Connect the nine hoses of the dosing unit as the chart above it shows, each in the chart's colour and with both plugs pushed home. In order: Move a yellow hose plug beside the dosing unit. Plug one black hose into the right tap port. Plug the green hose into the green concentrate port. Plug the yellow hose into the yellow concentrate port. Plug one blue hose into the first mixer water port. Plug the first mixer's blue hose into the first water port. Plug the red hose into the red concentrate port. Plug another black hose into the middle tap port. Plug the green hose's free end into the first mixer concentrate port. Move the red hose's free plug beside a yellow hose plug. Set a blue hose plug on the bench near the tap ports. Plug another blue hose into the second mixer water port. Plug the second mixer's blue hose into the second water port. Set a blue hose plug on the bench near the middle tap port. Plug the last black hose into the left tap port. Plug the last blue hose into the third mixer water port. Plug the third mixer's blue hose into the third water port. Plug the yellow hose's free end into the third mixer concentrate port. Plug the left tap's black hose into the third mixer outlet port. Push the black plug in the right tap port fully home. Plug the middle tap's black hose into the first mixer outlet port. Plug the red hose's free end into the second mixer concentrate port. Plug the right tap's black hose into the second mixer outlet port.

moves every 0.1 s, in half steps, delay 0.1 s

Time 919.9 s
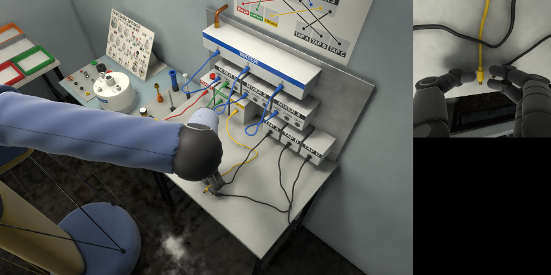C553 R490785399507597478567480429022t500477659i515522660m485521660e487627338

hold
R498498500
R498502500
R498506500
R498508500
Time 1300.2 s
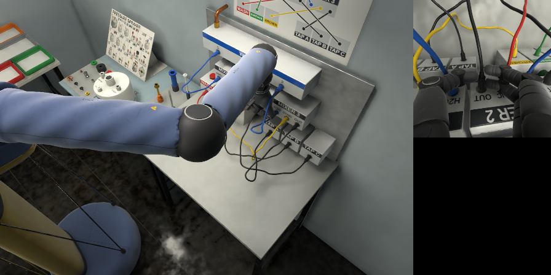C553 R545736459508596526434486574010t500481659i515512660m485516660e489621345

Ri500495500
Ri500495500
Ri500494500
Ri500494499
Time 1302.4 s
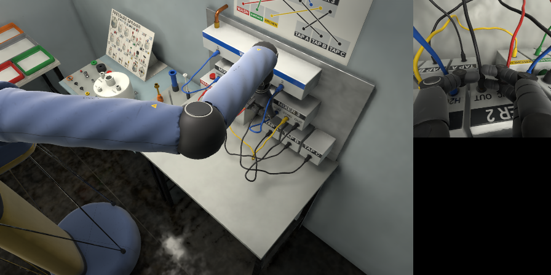C553 R545735459507597524435486575005t500484658i515507660m485515660e489620346

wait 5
R500494506
R502492506498500500500
R502492508
hold
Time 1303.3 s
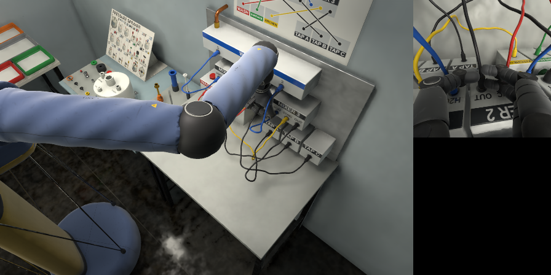C553 R545735459507597524436486575004t500484658i515507660m485515660e489620347

R502492506500500500500
R502492506
R502492506498500502500
R502492508
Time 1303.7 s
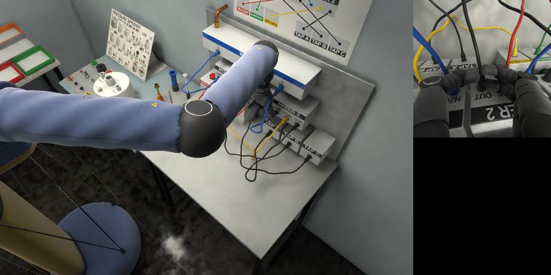C553 R545735459507597524436486576004t500484658i515507660m485515660e489620348

R502492508500500500500
hold
hold
R502494508
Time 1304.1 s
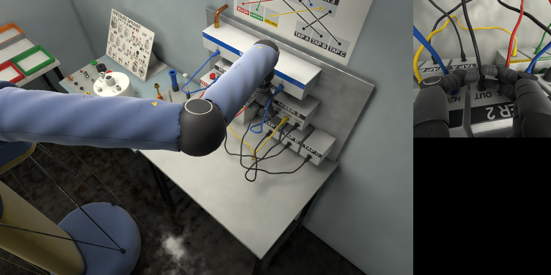C553 R545735459506597523436486576004t500484658i515507660m485515660e489620348

hold
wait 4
R502492508
R504492510
R504494510
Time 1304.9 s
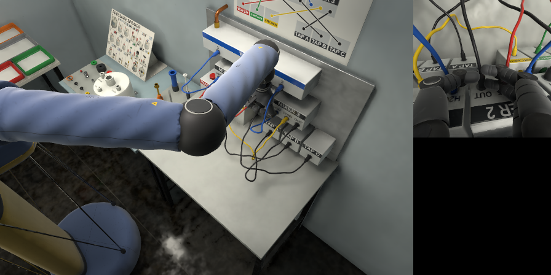C553 R546735460506597524436486576004t500484658i515507660m485515660e489620349

hold
R502494510
R504494510
hold
R504494510
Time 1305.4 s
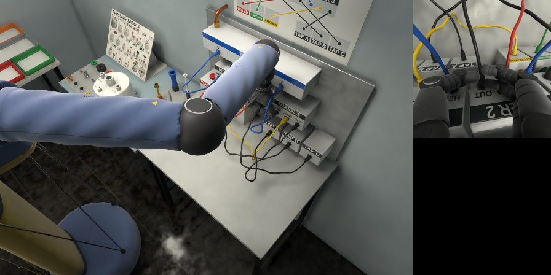C553 R546735460506597524436486576004t500484658i515507660m485515660e489620349

R506494512
hold
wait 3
R500496504
R500494508
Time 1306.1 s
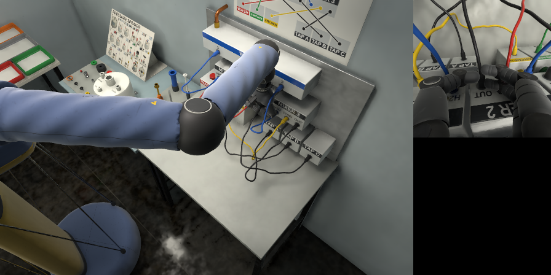C553 R546735460507597524436486576004t500484658i515507660m485515660e489621349

R500494506
R498492506
R496492504
R494494502
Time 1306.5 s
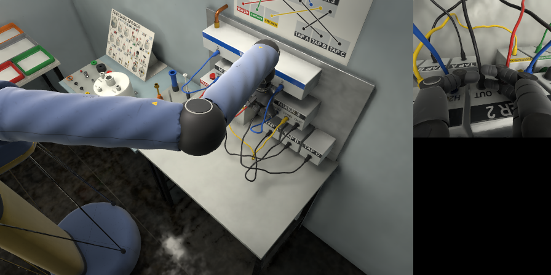C553 R546735460506597524436486576004t500484658i515507660m485515660e489620349

R492494502
R492494500
hold
hold
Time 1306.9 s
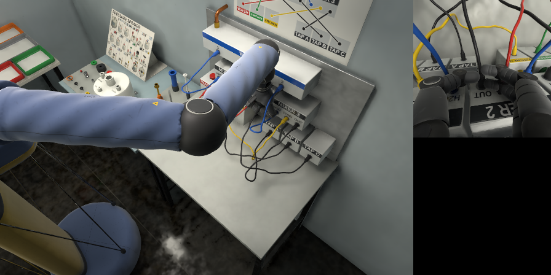C553 R546735460506597523436486576004t500484658i515507660m485515660e489620348

hold
hold
hold
R496496500
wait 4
R496496500
hold
hold
Rt500512494
Rt500508496i500495497m500494497
Rt500501499i500505499m500499499
Rt500497501i500511500m500503500
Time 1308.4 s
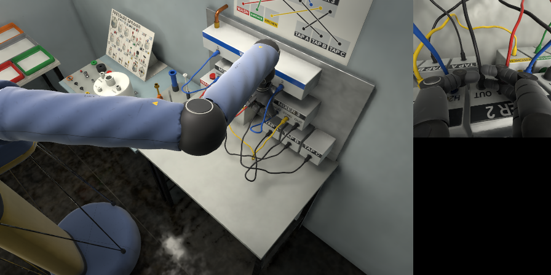C553 R546735460506597523436486576004t500484658i515507660m485515660e489620349

Ri500511500m500503500
Rt500497501m500503500
Ri500503500
R498496500t500498500
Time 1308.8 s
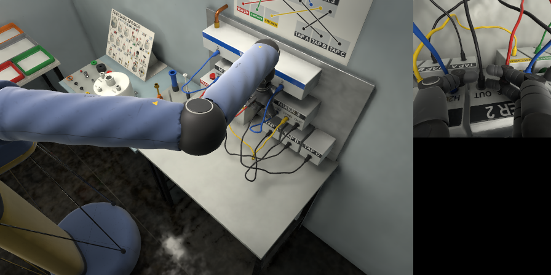C553 R546735460506597523436486576014t500481659i515518660m485518660e489620349

Rm500499500
Rt500500499m500499500
Rt500501500
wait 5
R496494500
hold
hold
R496494500
R492486496
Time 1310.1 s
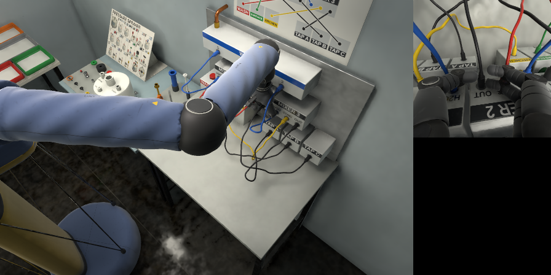C553 R546735460506597523436486576015t500481659i515518660m485518660e489620349

R488476492498500498500
R478470488496498494500
R468468485492496492500
R454472479490492492500
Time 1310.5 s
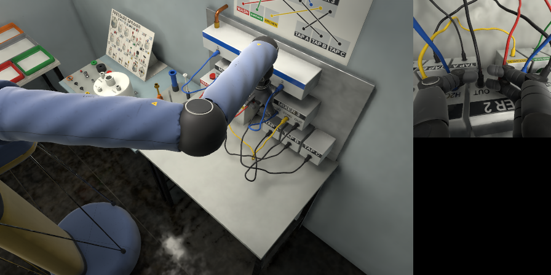C553 R544731459507597522435488575015t500481659i515518660m485518660e489618346

R445478473488488492500
R447482463488488494500
R451482455490488498500e495484470
R455482449492488502500
